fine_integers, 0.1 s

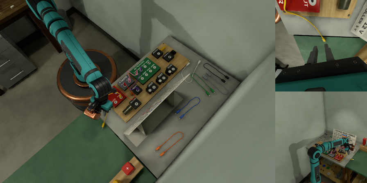R 656 -31 107, 9 -28 -95, 89 46 -5, 24. Camera 1059 23 1019, -39 18 -90, 55 84 -7
65636,-3134,10661,15036,24820,-2944,2399

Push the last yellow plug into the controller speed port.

66342,-4411,10230,13409,23998,-3326,2399
